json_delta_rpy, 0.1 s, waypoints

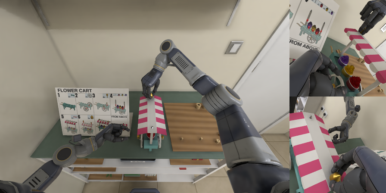R 530 -34 253, 0 0 -100, -64 77 0, 13, tips 15 32 124, 24 60 126, 7 61 126, -10 40 63, -21 39 57. L 364 90 149, -2 -97 -26, -100 2 0, 14, tips 15 -26 124, 15 -68 126, 7 -44 74, -10 -40 66, -22 -40 59. Base. Head 0 41. Camera 117 1 609, 75 0 -66, 0 -100 0

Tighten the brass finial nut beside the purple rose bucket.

{"right": {"position": {"x": -0.1, "y": 0.1, "z": 0.1}, "rotation": {"roll": -0.1, "pitch": 0.4, "yaw": -0.4}, "grip": 0.00, "thumb": {"thumb_x": 0.6, "thumb_y": 7.3, "thumb_z": -2.6}, "index": {"index_x": -1.0, "index_y": -4.2, "index_z": -1.3}, "middle": {"middle_x": -0.4, "middle_y": -5.3, "middle_z": -2.3}, "ring": {"ring_x": 0.0, "ring_y": 0.0, "ring_z": -3.0}, "little": {"little_x": -0.4, "little_y": 0.3, "little_z": -2.1}}, "left": {"position": {"x": -0.1, "y": -0.1, "z": 0.5}, "rotation": {"roll": 0.4, "pitch": 0.1, "yaw": 0.1}, "thumb": {"thumb_x": 0.1, "thumb_y": 0.1, "thumb_z": 0.0}, "index": {"index_x": -0.1, "index_y": 0.2, "index_z": 0.0}, "middle": {"middle_x": -0.8, "middle_y": -0.1, "middle_z": 0.2}, "ring": {"ring_x": 0.0, "ring_y": -0.9, "ring_z": -0.1}, "little": {"little_x": 0.1, "little_y": 0.0, "little_z": 0.1}}, "base": {"forward": 0.3, "left": 0.5, "turn_left": 0.0}, "head": {"pan": 0.2, "tilt": 0.2}}
